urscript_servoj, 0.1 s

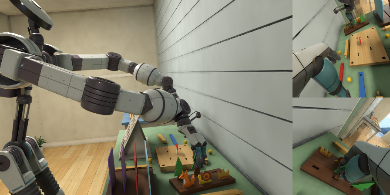R joints 83 31 -90 76 44 -97 126, 793 -252 838, 0 -1 -100, 22 -97 1, 0, tips 21 50 153, 28 70 155, 5 71 154. L joints 108 44 -120 75 137 -38 -61, 798 256 934, 0 0 -100, -43 90 0, 119, tips 21 14 152, 30 -130 154, 6 -130 154. Torso joints 534. Base. Camera 555 -1224 1252, 4 99 -11, 100 -5 -9
servoj([1.4424, 0.5401, -1.5691, 1.3181, 0.7617, -1.6848, 2.2028]) # right
rq_move(255) # right
set_thumb([0.021, 0.050, 0.153]) # right
set_index([0.028, 0.070, 0.155]) # right
set_middle([0.005, 0.071, 0.154]) # right
servoj([1.8805, 0.7691, -2.1031, 1.3035, 2.3840, -0.6668, -1.0629]) # left
rq_move(0) # left
set_thumb([0.021, 0.014, 0.152]) # left
set_index([0.030, -0.130, 0.154]) # left
set_middle([0.006, -0.130, 0.154]) # left
set_torso([0.534])
set_base([0.000, 0.000, 0.0000])

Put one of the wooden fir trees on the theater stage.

servoj([1.4657, 0.5556, -1.5704, 1.3709, 0.7572, -1.6898, 2.1618]) # right
set_thumb([0.025, 0.080, 0.141]) # right
set_index([0.029, 0.049, 0.146]) # right
set_middle([0.006, 0.062, 0.150]) # right
servoj([1.8792, 0.7686, -2.1027, 1.3020, 2.3846, -0.6672, -1.0639]) # left
set_thumb([0.021, 0.013, 0.152]) # left
set_base([0.000, 0.000, 0.0001])
